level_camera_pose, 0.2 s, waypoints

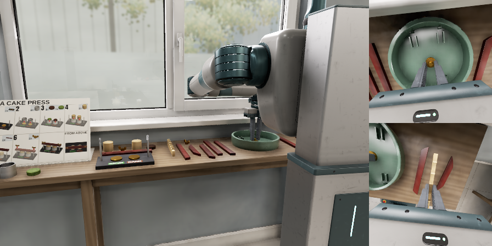R 629 313 1306, 0 100 0, 96 0 28, 11. L 383 364 1302, 0 100 0, 95 0 30, 25. Base. Camera 401, 0 21 98, 100 0 0
R657578577500600500596500528011 L596591576500600500595500530025 B500500500

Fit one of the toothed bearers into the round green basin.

R657578576500600500596500528000 L596589576
